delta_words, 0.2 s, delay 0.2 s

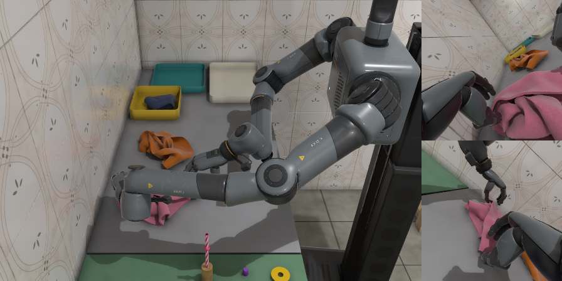R -33 865 977, -21 98 -1, -98 -21 -3, 38, tips 17 19 123, 26 74 124, 6 74 124, -15 74 121. L -245 849 923, -20 88 43, 35 47 -81, 39, tips 17 -20 123, 26 -74 125, 6 -75 125, -15 -75 121. Base. Camera 1734, 0 58 82, 100 0 0

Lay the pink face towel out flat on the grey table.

R right 0 open 1t500500500i500500500m500500500r500500500 L right 5 down 6 near 12 close 13t500495500i499508500m500508500r500508500
